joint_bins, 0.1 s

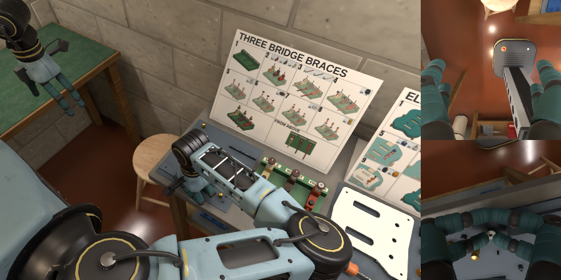R joints 69 51 -96 122 66 -79 0, 355 -151 855, 0 0 -100, 27 96 0, 0, tips 19 -6 108, 19 6 108, -19 10 110, -19 -10 110. L joints -7 127 13 140 -62 65 -39, 318 250 1047, 0 0 -100, 0 -100 0, 112, tips 19 66 131, 19 -66 131, -19 -66 131, -19 66 131. Torso joints 731. Base. Camera 93 -344 1553, 51 29 -81, 52 -86 2

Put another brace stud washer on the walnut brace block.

130 129 130 130 130 126 127 0 128 128 128 128 128 128 128 128 128 128 128 128 128 128 128 128 128 128 128 255 128 128 128 128 128 128 128 128 128 128 128 128 128 128 128 128
